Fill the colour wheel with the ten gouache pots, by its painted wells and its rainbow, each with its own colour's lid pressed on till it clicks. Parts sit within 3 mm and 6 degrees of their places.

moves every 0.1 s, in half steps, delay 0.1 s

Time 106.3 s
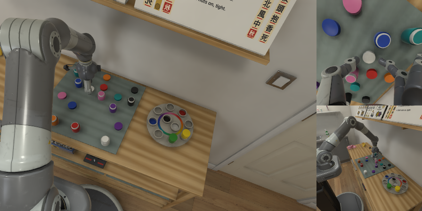C555 R446719416501600500487501599052t500461676i530625657m500536678r470624657e442586341

R500512500
R500512500
R500510500
R500508500
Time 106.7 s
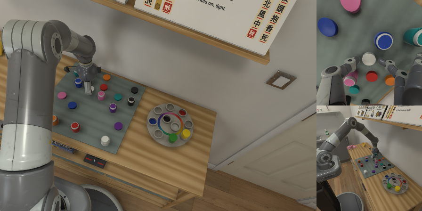C555 R446722416501600500487501599052t500461676i530625657m500536678r470624657e442587342

hold
Rm500501500
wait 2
Rt500505500m500496500
hold
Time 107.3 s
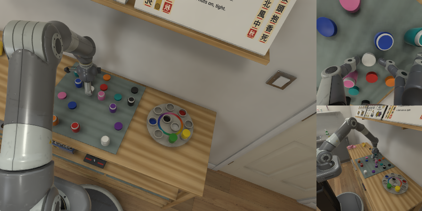C555 R446723416501600500487500599052t500461676i530625657m500536678r470624657e442588342

Rt500505500
Rt500505500m500496500
Rt500505500m500496500
Rt500505500m500496500
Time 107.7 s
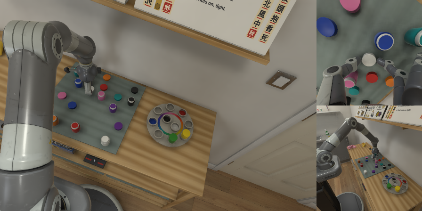C555 R446723416501600499487501599043t500465676i530625657m500532678r470624657e442588342

Rt500505500m500496501
Rt500506500m500496501
Rt500503499m500497499r500499501
Rt500505498i500496503m500493497r500496504
R500502500t500506498i500491508m500492497r500493506
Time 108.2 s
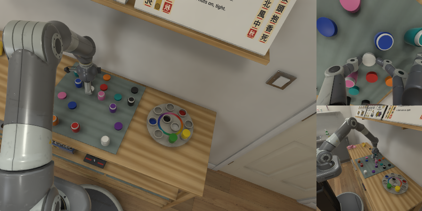C555 R446722416501600500487501599038t500468677i530625657m500529679r470624657e442588342

R500500500t500507498m500490497r500492506
R500496500i500492506m500491498r500492506
R500490500i500492506r500492506
R500482500i500492506r500492505
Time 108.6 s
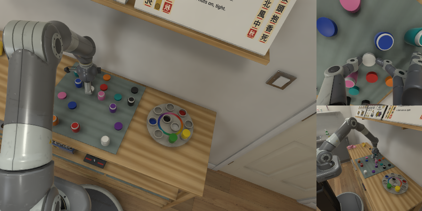C555 R446722416501600499487501599037t500468676i530616665m500528677r470616664e442588342

R500474498i500492505r500492505
R500466498i500495503r500492505
R500460500r500492505
R500456498i500496502r500492505
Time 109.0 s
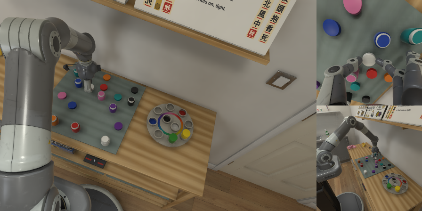C555 R446717416500600500487500599037t500468676i530606671m500528678r470607670e442584340

R506458487i500495503r500491504
R515470463500498500500
R523484446500488500500i500496502r500495502
R526494439498476502500
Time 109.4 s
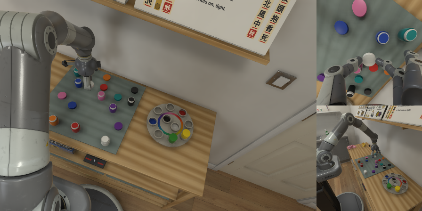C555 R447708412501600500486500599037t500468676i530602673m500528678r470596675e443577335

R528500435498468500500
R528500435500466500500i500498501
R526500435500466500500e520470468
R528500435498466500500
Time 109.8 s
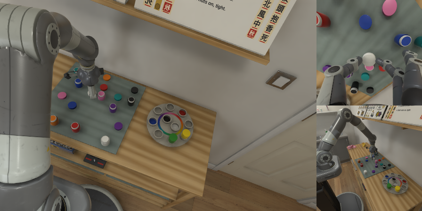C555 R453708398500600500464500593037t500468676i530599675m500528678r470594676e448569328

R526500435498466500500
R528500435498466500500
R530500435498466500500
R528500435498468500500
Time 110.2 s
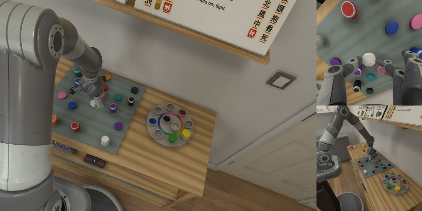C555 R459708384500600500441500580036t500468676i530598675m500528678r470594676e453563320

R528500435500468500500
R528498433500466500500
R528498433498466500500
R528500433498468500500
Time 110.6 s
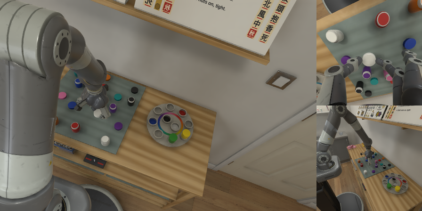C555 R465708369500600500422500562036t500468676i530598675m500528678r470594676e459557313

R526502435498468500500
R528500439500468500500
R525500445500472500500
R520500448498480500500
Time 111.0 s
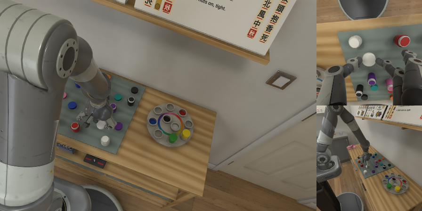C555 R471708355500600500408500540036t500469676i530598675m500528678r470594676e464553305

R517500456498488500500
R517500462
R514502469
R509508477
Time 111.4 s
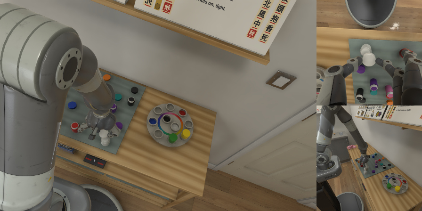C555 R476708345500600500405500530036t500469676i530598675m500528678r470594676e466551299

R506512487
R503510494
R500506498
hold
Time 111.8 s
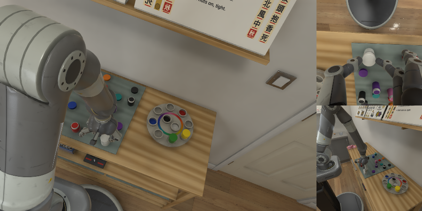C555 R477710341500600500405500530036t500469676i530598675m500528678r470594676e468551300

hold
hold
R500502500
R500506500
R500508500
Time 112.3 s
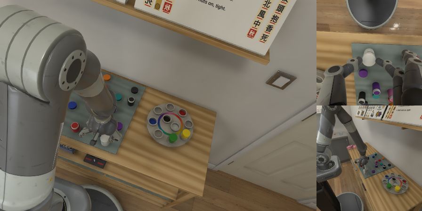C555 R477710341500600500405501530036t500469676i530598675m500528678r470594676e468552300

R500510500
R500508500
R500508500
R500506500
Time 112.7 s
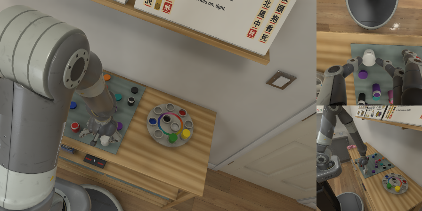C555 R477712341500600500405501530036t500469676i530598675m500528678r470594676e468553302

R500506500
R500506500
R500506498
R500506498
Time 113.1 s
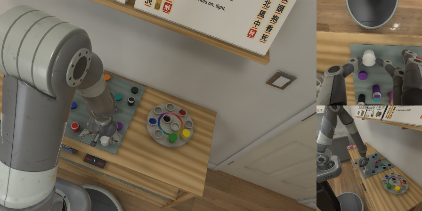C555 R477714341500600500405501530036t500469676i530598675m500528678r470594676e469554303

R500506500
R500508500
hold
hold
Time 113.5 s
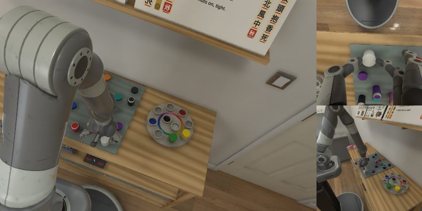C555 R477714341501600500405501530036t500469676i530598675m500528678r470594676e469554304

R500508500t500508498i500500499m500487496r500503499
R500510500t500516496i500502498m500476492r500506497
R500512500t500524492i500502499m500465486r500505498
R500512498i500499500m500465486r500501500
R500512498i500497501m500465486r500498501
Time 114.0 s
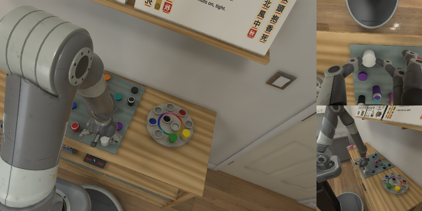C555 R477715341501600500405501530035t500469676i530599674m500527677r470599674e469554305

R500514498500500500500t500524492i500496502r500496502
R500514498
R500516498
hold
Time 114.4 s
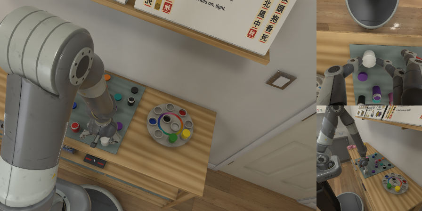C555 R477716341501600500405501530035t500469675i530596676m500527677r470596676e469555305

hold
hold
hold
R498502500t500521493i500499500m500470489r500499500
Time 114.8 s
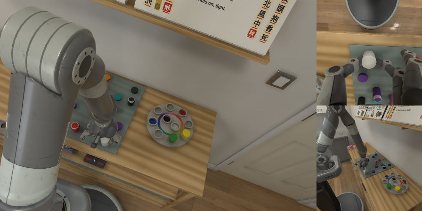C555 R477717341500600500405500530032t500470675i530595676m500526676r470596676e470555306

R498498500t500519494m500474491
R500494500t500516495m500477493
R500490500t500515495m500479493
R500488500t500513496m500480493
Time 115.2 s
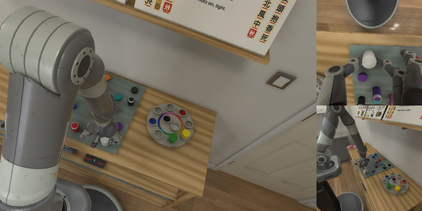C555 R477716341501600500405501530033t500470675i530594676m500527677r470594676e469555306

R500486500m500481494
R500486500t500512497
R500484500m500482495
R500480500t500511497
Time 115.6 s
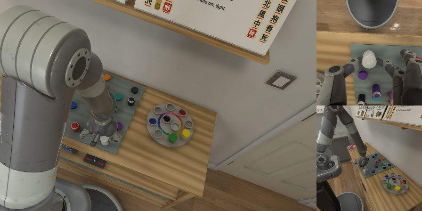C555 R477713341501600500405501530033t500470675i530594676m500527677r470595676e468553303

R500476500m500483495
R500476500
R500476500
R500478500
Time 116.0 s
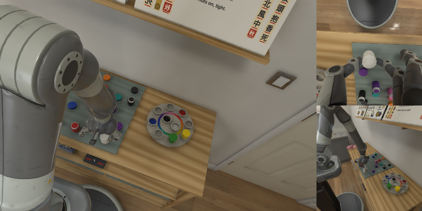C555 R477708341501600500405501530034t500470675i530594676m500527678r470595676e467551298

R500478500
R500482500
R500488500
R500494502
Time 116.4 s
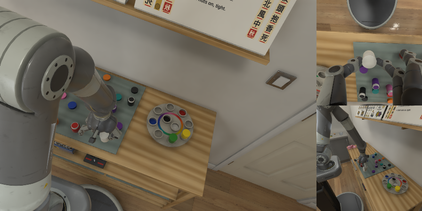C555 R477703341501600500405501530034t500470675i530594676m500527678r470595676e465548294

R500496502
hold
hold
hold
R506498501
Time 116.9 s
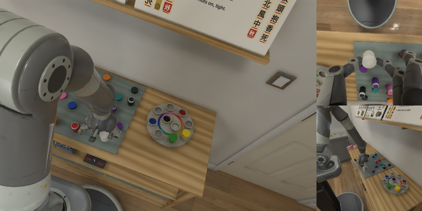C555 R477703341501600500405501530034t500470675i530594676m500527678r470595676e465548293

R512494501
R521492507
R533492510500498500500
R545494514500494500500
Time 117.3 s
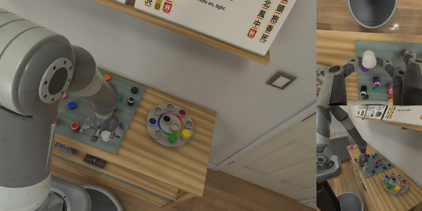C555 R479702342501600500405501530034t500470675i530594676m500527678r470595676e466548292

R554498517500492500500t500510497
R566498522500490500500
R575498525500488500500
R580500524500488498500
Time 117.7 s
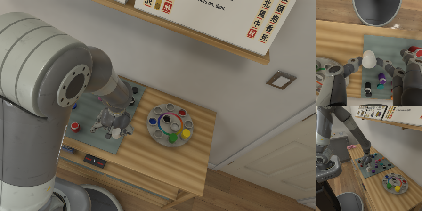C555 R491701346500600500403500524034t500470675i530594676m500527678r470595676e472550294

R580500524500488498500
R579498526500486498500
R579498526500486500500
R578500524500488500500e536522517
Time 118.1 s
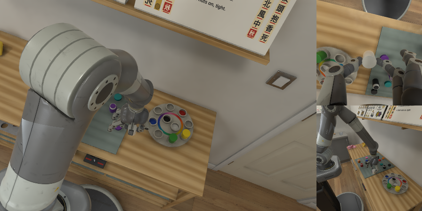C555 R509701351501600500401501514034t500470675i530594676m500527678r470595676e481554297

R580500524502488498500
R579498526502486498500
R579498526500486498500
R580500524500488498500
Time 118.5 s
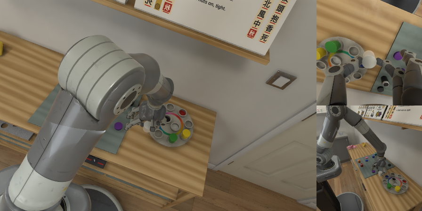C555 R527701357500600500400500504034t500470675i530594676m500527678r470595676e490560300

R580500524500488498500
R580500524500488500500
R579500526500488500500
R577500526502488498500
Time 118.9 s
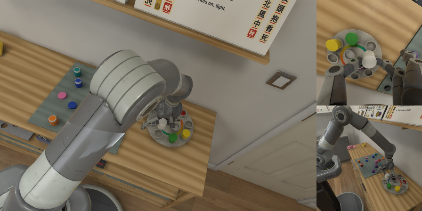C555 R544701362500600500400500494034t500470675i530594676m500527678r470595676e500567302

R574502525502490498500
R562512520
R545524514
R523532507
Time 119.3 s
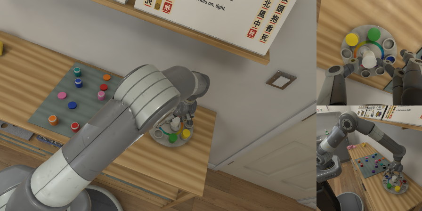C555 R560702368500600500401500487034t500470675i530594676m500527678r470595676e509576305

R506532501
R500524500
R498516500
hold
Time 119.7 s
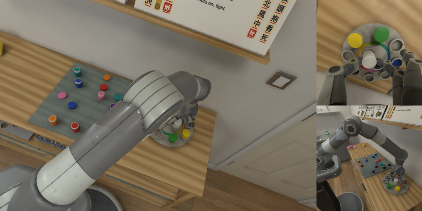C555 R563709369500600500401500487034t500470675i530594676m500527678r470595676e512581307

hold
hold
hold
R502502498500500504500
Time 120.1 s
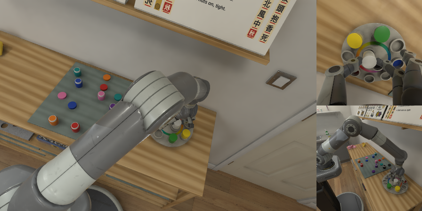C555 R563710369501600500401501487034t500470675i530594676m500527678r470595676e512582308

R504502498501500508500
R504504500501500508500
R502506500499498506500m500482494
R500506500
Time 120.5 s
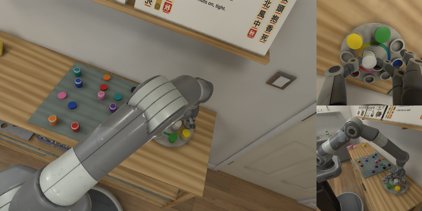C555 R564710369496600501401496487034t500470675i530594676m500527678r470595676e514584307

R498508500
R500508500
R500508500
R500508500
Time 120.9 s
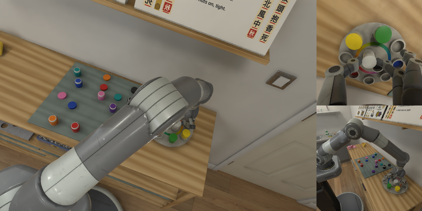C555 R564712369495600500401495487034t500470675i530594676m500527677r470595676e515585307

R500508498
R500508498
R500506500
R500504500
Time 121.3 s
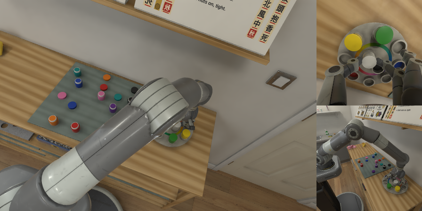C555 R564714368495600500401495487034t500470675i530594676m500527677r470595676e516586308

R500502500
hold
R500502500
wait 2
Rt500507498m500486495
Rt500502500m500495499
Rt500499500m500501500
Rt500498500m500502500
Rt500497500m500503500
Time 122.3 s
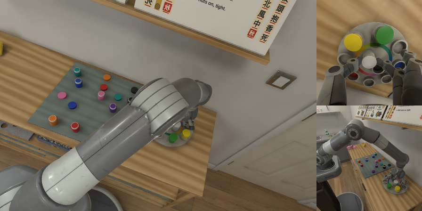C555 R564715369495600500401495487035t500469676i530594676m500528678r470595676e516587308

Rt500496500m500504500
Rt500493500i500514493m500507500r500514493
Ri500517491r500517491
Rt500496500i500521488r500517490
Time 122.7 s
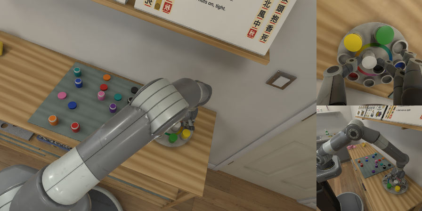C555 R564715368495600500401495487044t500465676i530597675m500533678r470597675e516587308

Ri500517488r500516489
Ri500513490r500513490
Ri500506495r500510492
hold
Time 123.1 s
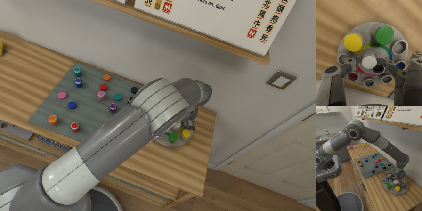C555 R564715368495600500401495487052t500462676i530619662m500536678r470619662e516587308

Ri500505496r500503497
hold
Rr500501499
R498494500i500502498
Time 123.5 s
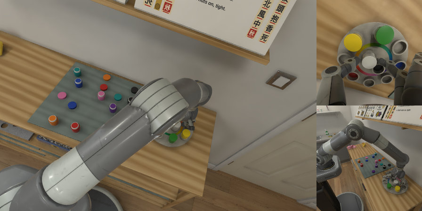C555 R564715368495600500401495487052t500462676i530623659m500536678r470624657e516587308

R498486500
R500476500
R500466500i500503497
R494458501
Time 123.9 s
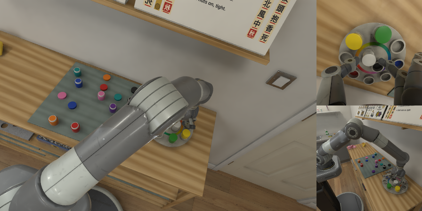C555 R564711369495600500401495487052t500462676i530622659m500536678r470625657e515585307

R481454506500502500500
R457468519500512500500
R436486532498524500500
R424496541498532500500
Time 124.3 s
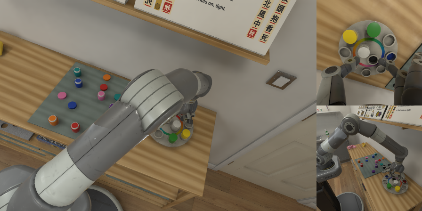C555 R557703371495600501400495493052t500461676i530622659m500536678r470625657e511579306

R422498543498534498500
R419500540498536500500
R418500542500536500500
R419500540500536498500e446486532
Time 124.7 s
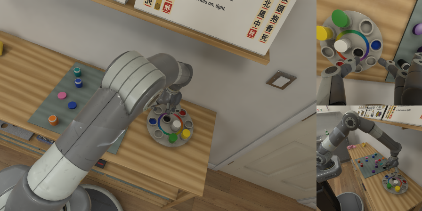C555 R540703381497600501402496521052t500461676i530622659m500536678r470625657e501575312

R419500540498534498500
R417498540498534500500
R419500540498536500500
R421500539498536498500
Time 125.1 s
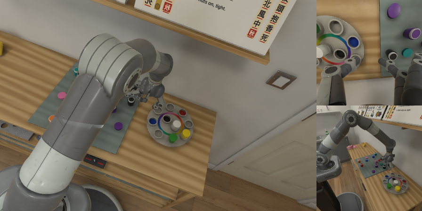C555 R522703390498600501412498547052t500461676i530622659m500536678r470625657e489573319

R419500538500536498500
R417500540500534498500
R419500540498534500500
R418500542498536500500
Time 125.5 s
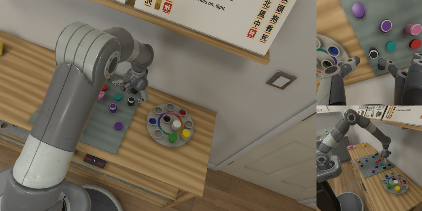C555 R503703399500600500428499569052t500461676i530622659m500536678r470625657e478572325

R420502541500534498500
R429512536500524498500
R440526527500514500500
R466542516500506500500
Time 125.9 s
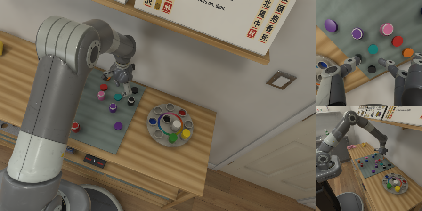C555 R487705407501600499445501584052t500461676i530622659m500536678r470625657e467575331

R489550507
R500546502
R500538500
R500526498
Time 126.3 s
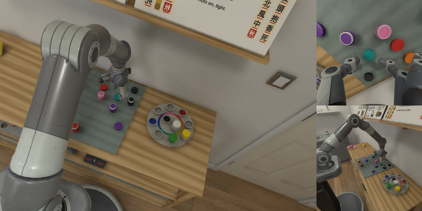C555 R484715408501600499446501584052t500461676i530622659m500536678r470625657e465580336

R500516498
hold
R500502500
hold
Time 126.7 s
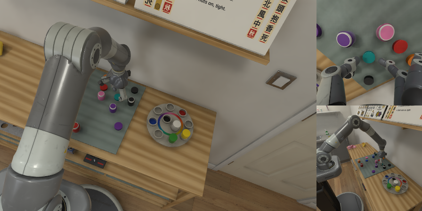C555 R484718408501600499446501584052t500461676i530622659m500536678r470625657e466582337

hold
R502504500
R502508500
R502512500
R502514500
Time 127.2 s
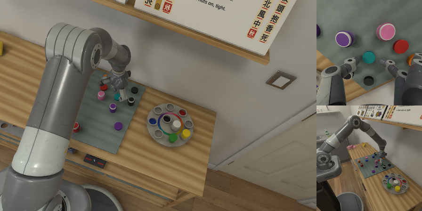C555 R484719408501600499446501584052t500461676i530622659m500536678r470625657e466583338

R500512500
R500512500
R500510500
R500508500
